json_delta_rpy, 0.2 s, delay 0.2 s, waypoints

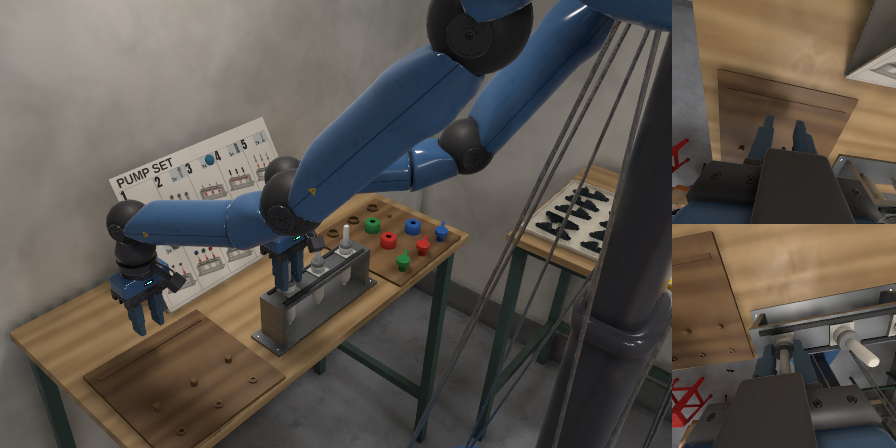R 429 168 935, 0 0 -100, 0 -100 0, 27. L 573 394 888, 0 0 -100, 0 -100 0, 30. Base. Camera -261 859 1710, 53 -64 -55, -76 -65 2

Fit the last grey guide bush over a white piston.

{"right": {"position": {"x": 0.3, "y": 0.1, "z": -0.4}, "rotation": {"roll": 0.1, "pitch": 0.0, "yaw": 0.0}, "grip": 0.48}, "left": {"position": {"x": 0.2, "y": 0.1, "z": -0.2}, "rotation": {"roll": 0.2, "pitch": -0.2, "yaw": 0.0}}, "base": {"forward": -0.1, "left": -0.4, "turn_left": 0.0}}
